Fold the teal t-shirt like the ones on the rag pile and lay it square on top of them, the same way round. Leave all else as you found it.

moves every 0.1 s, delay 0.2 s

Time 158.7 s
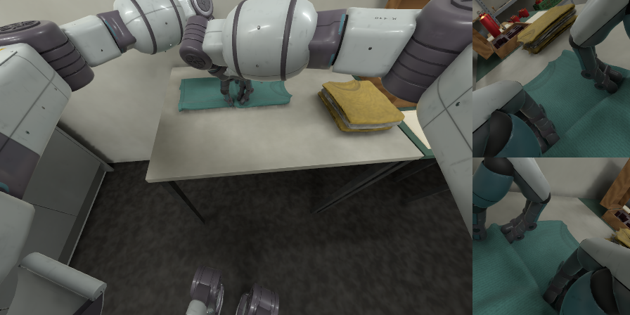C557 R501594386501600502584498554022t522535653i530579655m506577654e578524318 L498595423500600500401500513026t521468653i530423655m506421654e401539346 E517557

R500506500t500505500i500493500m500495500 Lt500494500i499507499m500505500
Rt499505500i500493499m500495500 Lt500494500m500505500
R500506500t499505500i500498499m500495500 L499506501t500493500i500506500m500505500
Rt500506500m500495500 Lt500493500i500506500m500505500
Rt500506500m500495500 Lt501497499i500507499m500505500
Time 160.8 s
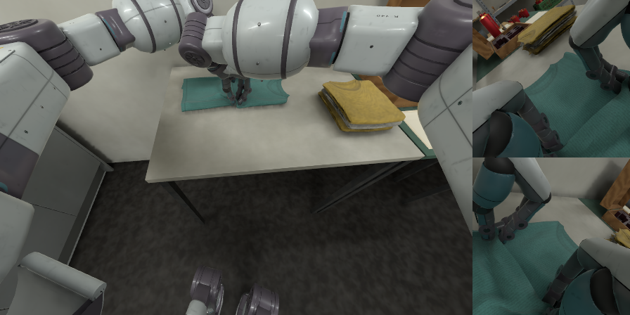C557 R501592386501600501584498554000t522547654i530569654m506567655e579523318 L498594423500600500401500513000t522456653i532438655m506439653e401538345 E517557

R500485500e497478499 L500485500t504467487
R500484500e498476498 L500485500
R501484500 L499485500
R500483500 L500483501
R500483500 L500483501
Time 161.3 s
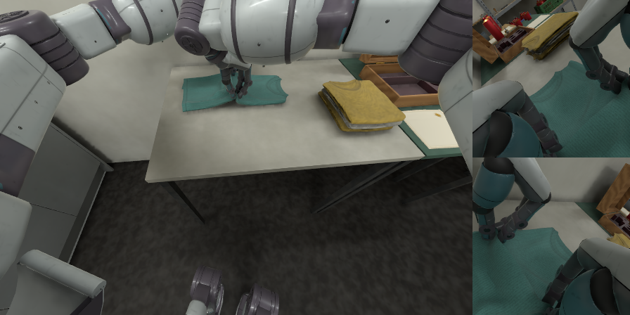C557 R501586386501600501584498554000t522547654i530569654m506567655e578515317 L498587423500600500401500513000t521456653i529437655m506440653e401535345 E517557

R500484499499500500500 L500484500e501490501
R501485499e500488498 L500485500
R500485500e497483498 L500484500
R500485500e498481497 L500486500
R500486500e497482497 L499486501
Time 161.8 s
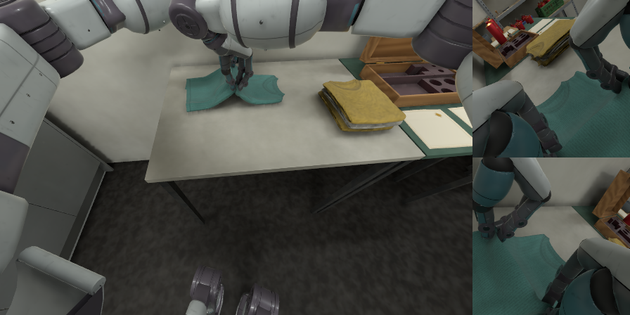C557 R501576386501600500584499554000t522547654i530569654m506567655e578509316 L498577423500600500401500513000t521456653i529437655m506440653e401531346 E517557

R500487500e497483497 L500487501
R500489500 L500489500
R500492500 L500493500
hold
hold
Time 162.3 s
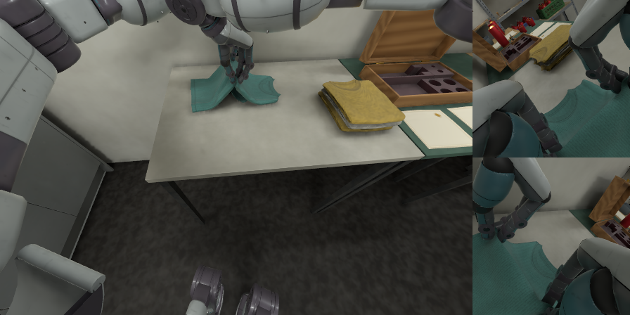C557 R501570386501600500584499554000t522547654i530569654m506567655e577501315 L498571423500600500401500513000t521456653i529437655m506440653e401528346 E517557

hold
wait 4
R500496500 L500496500
R500491500 L500491500
R500487500 L500487500
R500487499 L500486500
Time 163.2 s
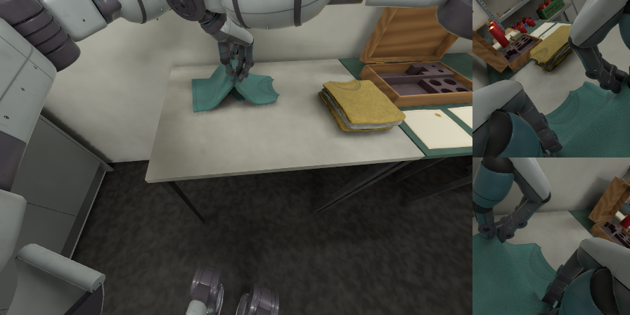C557 R501569386501600500584499554000t522547654i530569654m506567655e577501314 L498570423500600500401500513000t521456653i529437655m506440653e401528346 E517557

R500486499 L500485500
R500485500 L500484500
R500483500 L500484500
R500483500e498488497 L500483500
R500482500e498486496 L500483500e502489500
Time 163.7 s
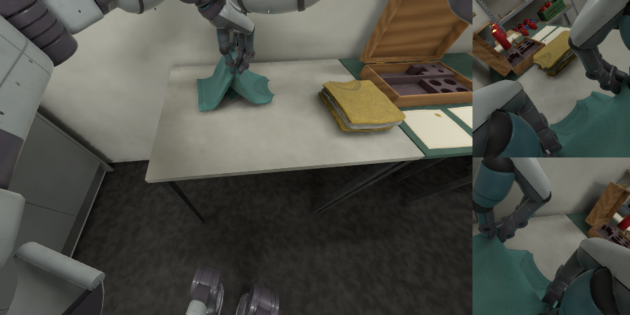C557 R501561386501600500584499554000t522547654i530569654m506567655e577498314 L498562423500600500401500513000t521456653i529437655m506440653e402525346 E517557

R500482500e496481495 L500482500
R500481499e495475493 L500481500
R500481499e495477493 L500481499
R500480500e496484495 L500480500
R501481500 L500481500
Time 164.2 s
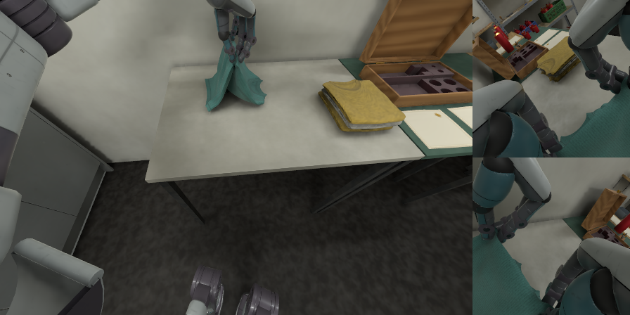C557 R501554386501600500584499554000t522547654i530569654m506567655e576489311 L498555423500600500401500513000t521456653i529437655m506440653e403521346 E517557

R501481501 L501481500
R500481500500500499500 L501481500
R499481499 L500481500
R499481499 L500481499
R500482500 L500482500
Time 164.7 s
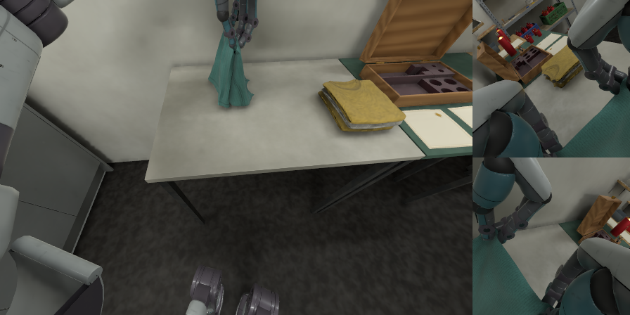C557 R501542386502600500584498554000t522547654i530569654m506567655e575483309 L498543423500600500401500513000t521456653i529437655m506440653e404516346 E517557

R501483500e499490496 L500483500e503488501
R500484500e498490496 L500484500
R500484500e498491496 L500484500
R499485500 L500486500
R500486500 L500486500500499501500
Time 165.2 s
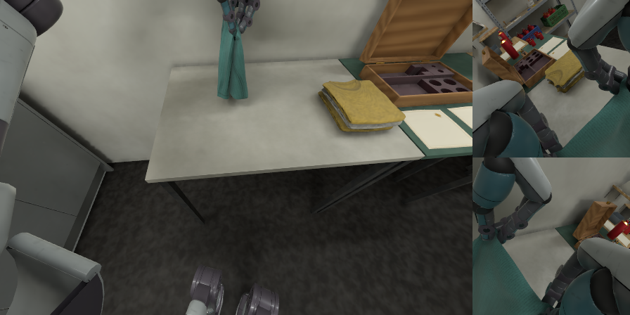C557 R501534386502600500584498554000t522547654i530569654m506567655e574479308 L498535423500600500401500513000t521456653i529437655m506440653e406512346 E517557

R500487500 L500487500
R500489500 L500489500
R500493500 L500493500
hold
hold
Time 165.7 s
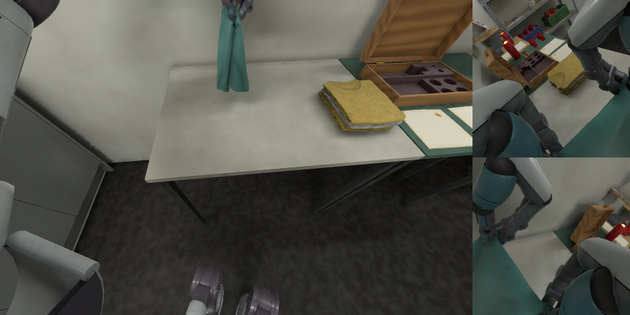C557 R501527386502600500584498554000t522547654i530569654m506567655e573476306 L498528423499600500401499512000t521456653i529437655m506440653e408508347 E517557

hold
hold
hold
hold
hold
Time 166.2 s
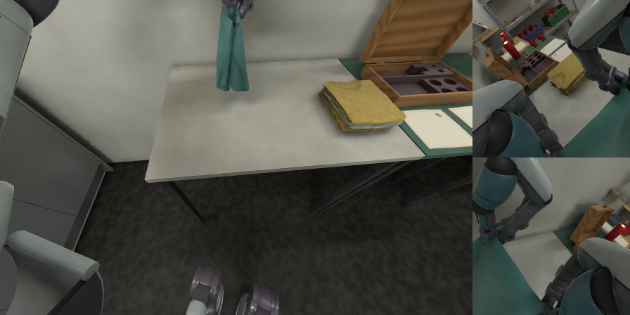C557 R501527386502600500584498554000t522547654i530569654m506567655e573475306 L498528422499600500401499512000t521456653i529437655m506440653e409508346 E517557

hold
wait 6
R503499500501498501500 L501499500500499499500
R506499500501497501500 L502498499500498499500
R509498499501496500500 L502497499500496499500
R509497499500495500500 L503496499500495500500
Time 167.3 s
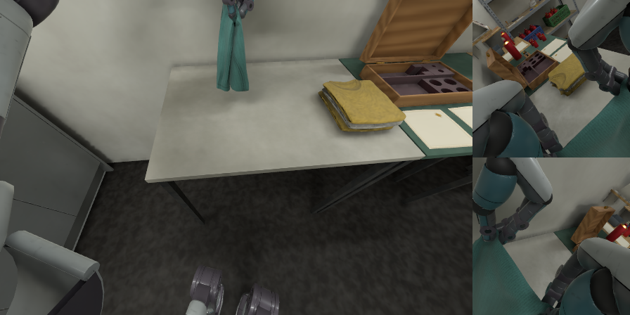C557 R502527386501600501583498555000t522547654i529569654m506567655e574476306 L498528422500600500401500511000t521456653i529437655m506440653e409508346 E517557

R510496500500494500500 L502496500500494500500
R510497501500493499500 L503496499500494499500
R512497501500493499500e515496493 L504497499500494499500
R512496501500493500500 L504496499501493499500
R514495501500493500500 L504496500501493499500
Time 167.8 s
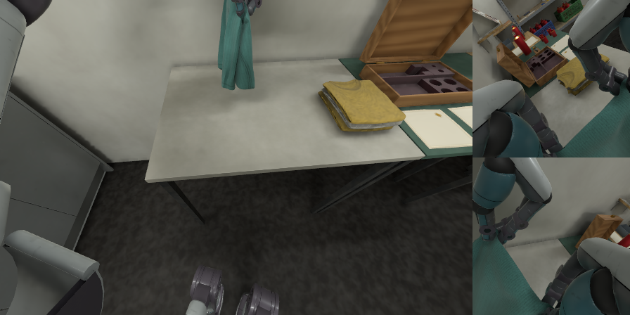C557 R507525386502600502578497563000t522547654i529569654m506567655e580475304 L500526422501600500400501502000t521456653i529437655m506439653e406508346 E517557

R515496502500492499500 L505496499500492499500
R516496502500492499500 L506496500500492499500
R517496503500492500500 L506496500501492499500e493495496
R518496503501492500500 L507496500501492498500e493495496
R518495503501491499500 L507495499500491498500
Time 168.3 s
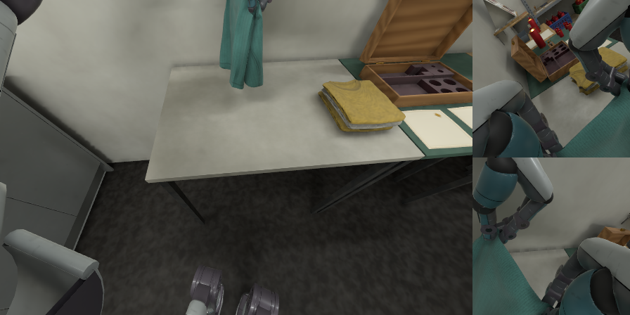C557 R514524387503600502568496573000t522547654i529569654m506567655e588475300 L502525422502600501401502489000t521456653i529437655m506439653e404507345 E517557

R519497503500490499500 L508497499500491499500
R519495505500490499500 L509494500501491499500
R521497505501491500500 L510496499501490499500
R521497505501491500500e521504489 L510496499501490499500
R522496505500490499500e521503488 L511496499501490499500e499493498
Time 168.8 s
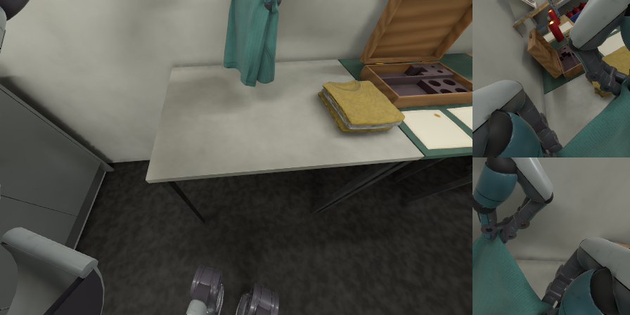C557 R523522390505600503556495583000t523547654i529570654m506566655e599476296 L507523422504600502404504473000t521456653i529437655m506439653e402505343 E517557

R522496506500490499500e520504488 L511496500501491499500e499492499
R522496507501490500500e521506489 L512495500501491499500e501491498
R524498507501491500500e521507489 L513498499500490499500
R524498507501491499500 L515497499501490499500
R524498507501490499500 L515498499501491499500
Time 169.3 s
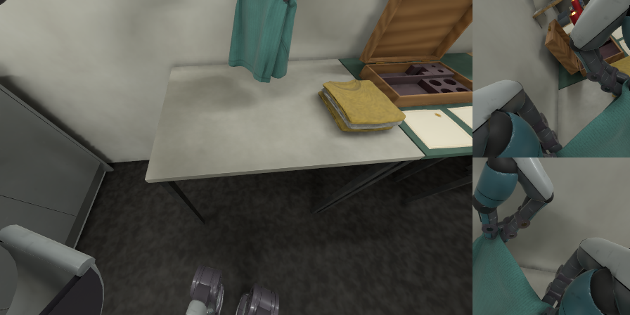C557 R533520392505600505542493590000t523548654i529570654m506566655e609478291 L512521422505600504409506459000t520455653i529437655m506439653e402501343 E517557

R524498508501490500500 L515498499501491499500
R525498508501491500500 L516499500501491499500
R525499509501491500500 L517499500501490499500
R525499509501491500500 L517499501501490499500
R525499510501491500500e515509491 L518498501501491499500
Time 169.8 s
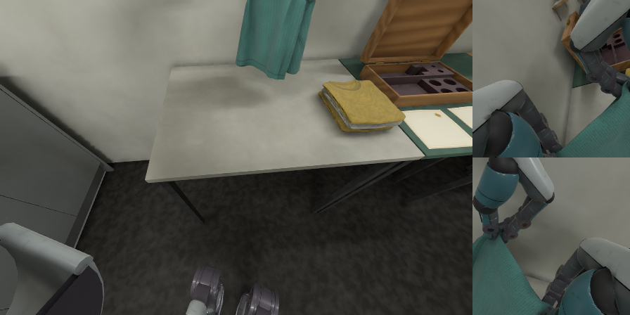C557 R547519397506600507525492596000t524548654i529570654m506566655e619483286 L520520421506600506418508443000t520455653i529437655m506439653e404498343 E517557

R526499510501491499500e514507490 L519498501501491500500m501509495
R526499511501491499500e513509491 L519499501501491500500e515488502
R527499511501491500500e513511493 L520499502501492500500e516488501
R527499512501491500500e512511493 L520498503502492499500
R527499512501492500500e510511495 L521499502501492499500
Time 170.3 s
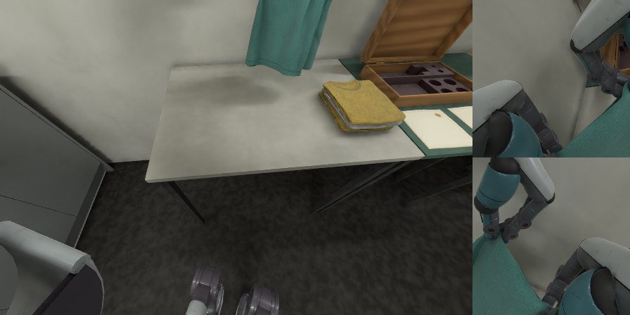C557 R559518401506599509511490599000t524548654i529570654m506566655e626487281 L529519422505600507428509431000t520455653i529437655m507439654e411494344 E517557

R526499512501492500500e509510495 L521499503501492499500
R525498512501492500500 L521499504501492500500
R525500512501492500500 L521499503501492500500
R526499513501493500500 L522499503501492500500
R526500513501493500500 L522499504502493500500
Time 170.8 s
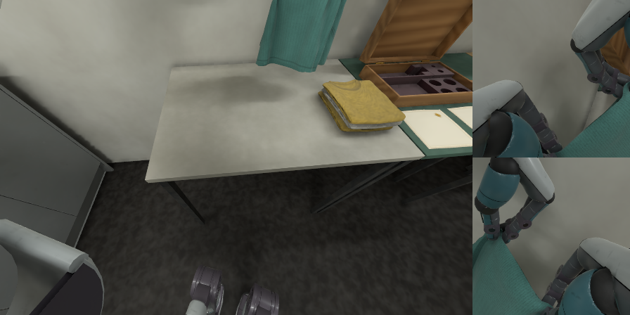C557 R573518408504599511495489599000t524548654i529570654m506565654e630493279 L540519424505599510440511421000t520455653i529437655m507439654e420489345 E517557

R524499513501493500500 L522500504502493500500
R524499512501493500500 L521499505501493500500e524492500
R522499512501494500500 L520500504501494500500e524492500
R522500511501494499500 L520499504501494500500e524494500
R521500511501495499500 L520501504501495500500e524496500
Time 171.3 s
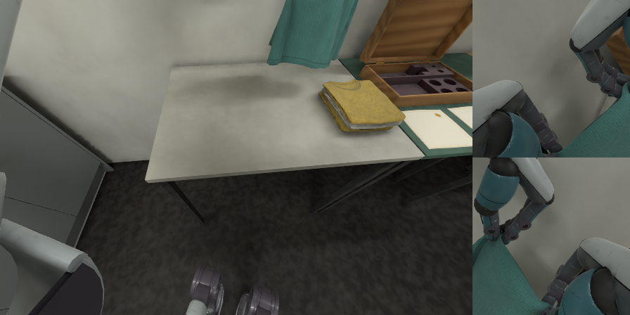C557 R586517414503599513482488598000t525548654i529570654m507565654e632498280 L551518426504599511450512414000t520455653i529437655m507439654e432486345 E517557

R521499511501495500500 L519500505501495500500
R520500511501495500500 L518500504501495500500
R519500510501495500500 L517499504501495500500
R517499509501496500500e496501505 L516499504501495500500
R515499508501497500500 L515500503501496500500
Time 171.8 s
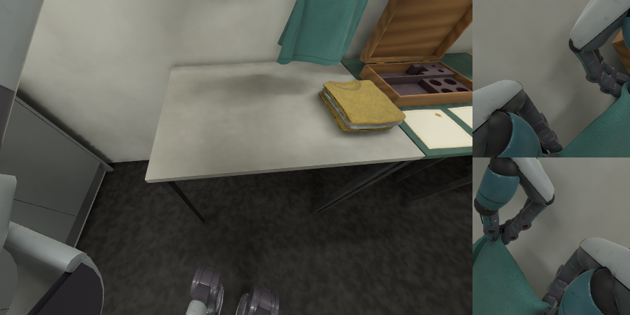C557 R596517420502599514473487595000t525548654i529570654m507565654e631501282 L561518428503599513458513410000t520455653i529438655m507439654e444484345 E517557

R514499508501497499500 L514500503501497500500
R513501507501497499500 L512501503501497500500
R512500506501497500500 L511500503501497500500
R508501503
R503499501
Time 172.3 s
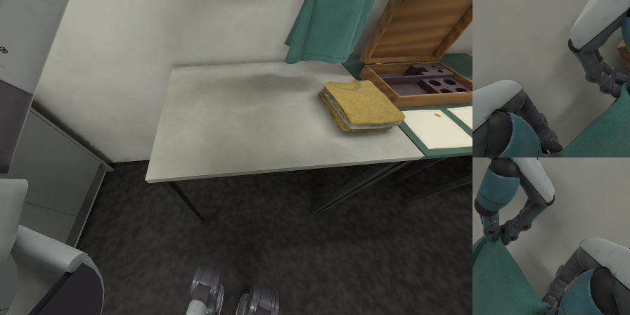C557 R604518424501599515468486594000t525548654i529570654m507565654e629502285 L568518430502599514464514408000t520455653i529438655m507439654e454484345 E517557

L500499499
hold
hold
hold
hold
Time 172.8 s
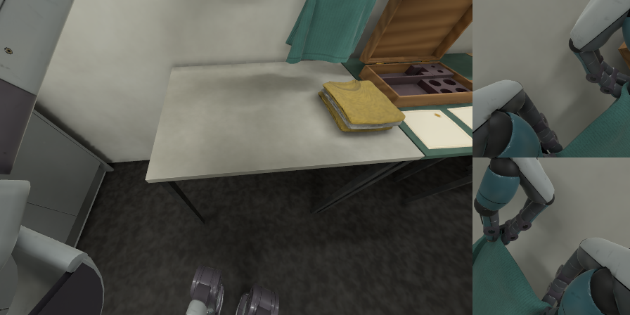C557 R605517425501599516467485593000t525548654i529570654m507565654e628503286 L569518430502599515465514407000t520455653i529438655m507439654e457484345 E517557

B500498501
B499495502
B498491504
B497487505
B496483507
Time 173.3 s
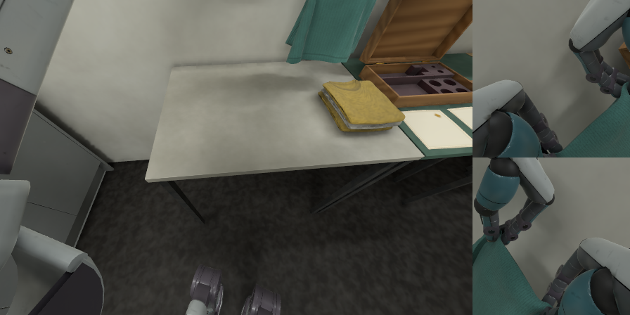C557 R605517425501599516467485593000t525548654i529570654m507565654e628503285 L569518430502599515465514408000t520455653i529438655m507439654e457484344 E517557

B495480508
B495477510
B494474512
B493470513
B493468514
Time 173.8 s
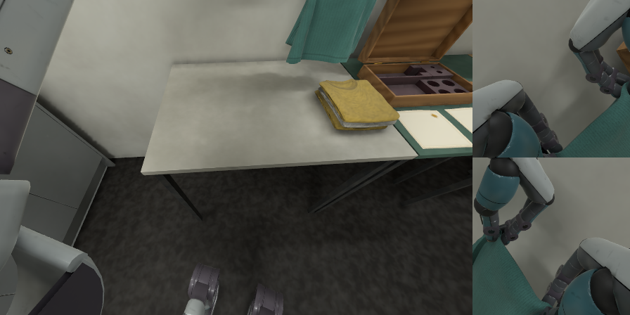C557 R605517425501599516467485593000t525548654i529570654m507565654e627503286 L569518430502599515465514408000t520455653i529438655m507439654e456484345 E517557

B493465515
B492464516
B491462516
B491460517
B491459517
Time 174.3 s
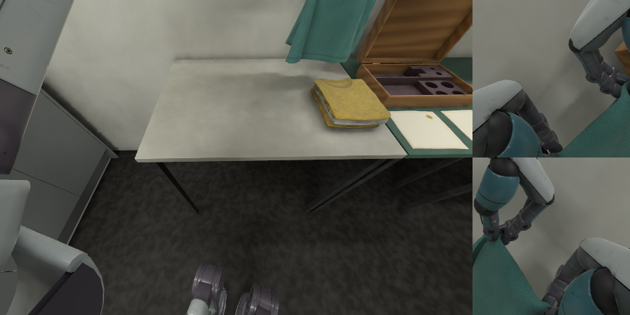C557 R605518425501599516467485593000t525548654i529570654m507564654e627503286 L569518430502599515465514408000t520455653i529438655m507439654e456484346 E517557

B491458518
B491458518
B491458518
B491459518
B491459518
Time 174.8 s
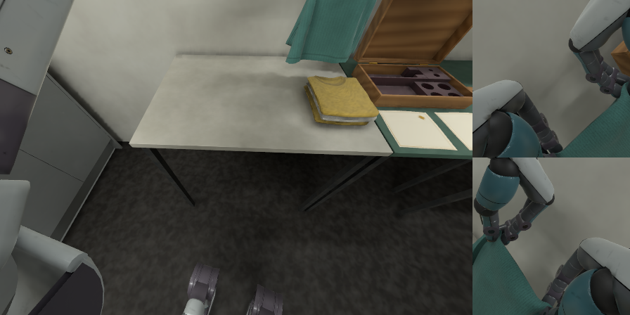C557 R605517425501599516467485593000t525548654i529570654m507564654e628503286 L569518430502599515465514408000t520455653i529438655m507439654e456484345 E517557

B491460517
B492461516
B492463515
B492465515
B493468514
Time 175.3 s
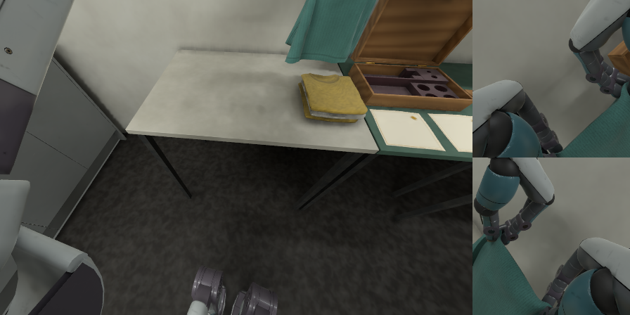C557 R605517425501599516467485593000t525548654i529570654m507564654e627503286 L569518430502599515465514408000t520455653i529438655m507439654e455484346 E517557

B494471513
B494474512
B494477510
B495480509
B496483507
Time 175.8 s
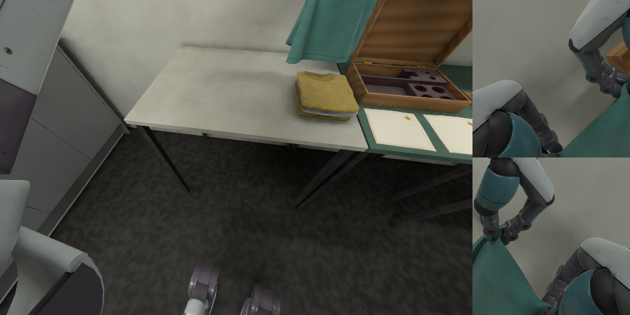C557 R605518425501599516467485593000t526548654i529570654m507564654e627503286 L569518430502599515465514408000t520455653i529438655m507439654e456484345 E517557

B497486506
B498490504
hold
hold
hold
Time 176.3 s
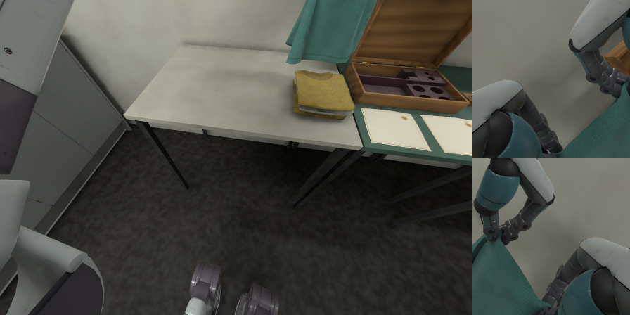C557 R605517425501599516467485593000t526548654i529570654m507564654e628503286 L569518430502599515465514408000t520455653i529438655m507439654e456484345 E517557

hold
hold
hold
hold
hold
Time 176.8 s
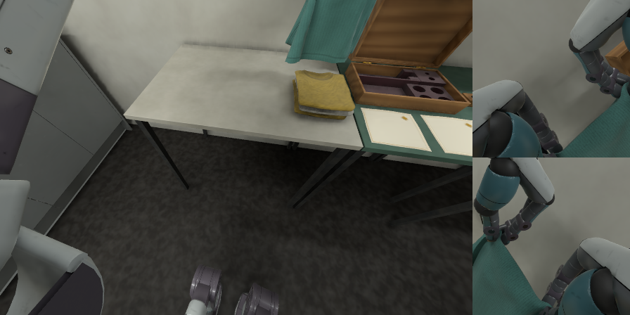C557 R605517425501599516467485593000t526548654i529570654m507564654e628503286 L569518430502599515465514408000t520455653i529438655m507439654e456484345 E517557

hold
hold
hold
hold
hold
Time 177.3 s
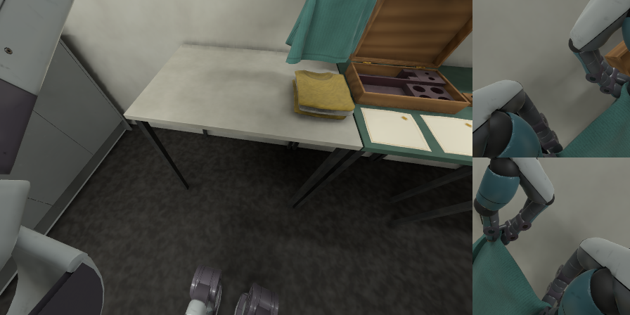C557 R605517425501599516467485593000t526548654i529570654m507564654e628503286 L569518430502599515465514408000t520455653i529438655m507439654e456484344 E517557

hold
hold
hold
hold
hold
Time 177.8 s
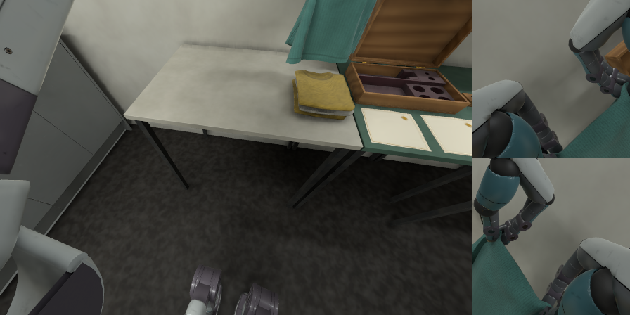C557 R605517425501599516467485593000t526548654i529570654m507564654e628503286 L569518430502599515465514408000t520455653i529438655m507439654e456484344 E517557

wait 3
R501502499 L501502499
R502505499500500499500 L502505499
R504507498 L503508498
R504508498501500500500 L504508498
R504508498 L504508498501500499500
R504509497 L504509498
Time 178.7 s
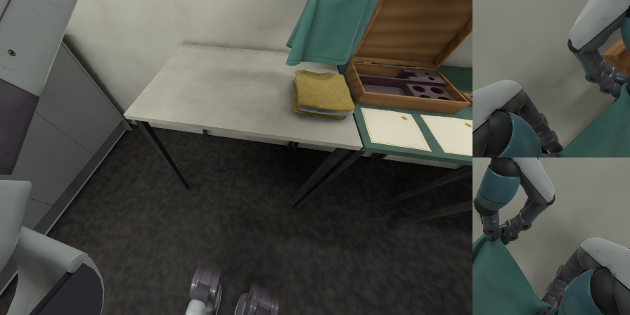C557 R606519424502599516467486593000t526548654i529570654m507564654e629504285 L570521429502599515465514408000t520455653i529438655m507439654e457485345 E517557

R503510497501499500500 L503510497501499500500
R503511497 L503510497501499500500
R504510496501500500500 L504510496501500500500
R505509495501500500500 L504510496501500500500
R503510494501500500500 L503509494501500500500
